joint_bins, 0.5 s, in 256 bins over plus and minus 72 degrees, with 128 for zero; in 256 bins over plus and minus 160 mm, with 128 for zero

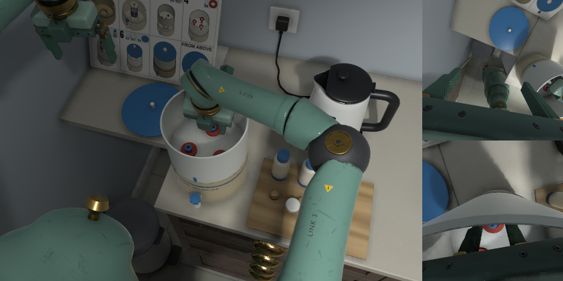R joints 106 18 -104 84 -115 94 -135, 539 -74 144, 13 -2 -99, -15 -99 0, 39. L joints 122 23 -96 59 159 -134 88, 560 190 352, 0 0 -100, 0 -100 0, 110. Torso joints 363. Camera 60 -184 919, 49 12 -86, 14 -99 -6

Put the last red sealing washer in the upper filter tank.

128 128 128 128 128 128 128 123 128 128 128 128 128 128 128 255 128
